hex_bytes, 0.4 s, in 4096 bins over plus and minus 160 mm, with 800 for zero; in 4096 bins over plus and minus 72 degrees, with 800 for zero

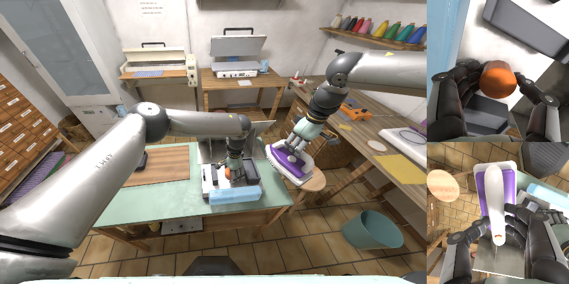R 332 428 381, 0 100 0, -86 0 -52, 22, tips 0 -21 145, 23 18 146, 0 18 146, -23 18 146. L 85 615 388, -1 100 0, -46 0 89, 63, tips 0 42 145, 23 -39 146, 0 -39 147, -23 -39 147. Base. Camera 706, 0 71 70, 100 0 0

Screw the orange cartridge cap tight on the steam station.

800800800800800800F26800800800800800800800800800800800800800800800800800800AD08007B4801800853800800842800800853801800800800
